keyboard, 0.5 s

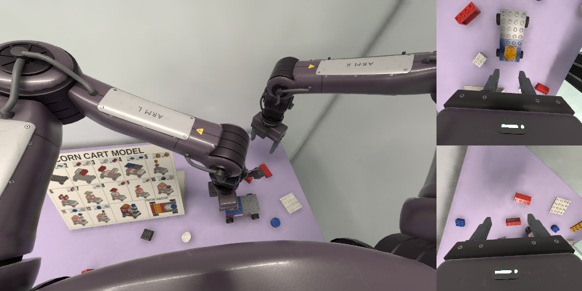R 172 494 382, 1 100 0, 70 0 -72, 80. L 18 515 173, 0 100 0, 13 0 -99, 42. Base. Camera 661, 0 80 60, 100 0 0

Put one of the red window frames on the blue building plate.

R> a48 f74 s60 L> a83 r35 s10
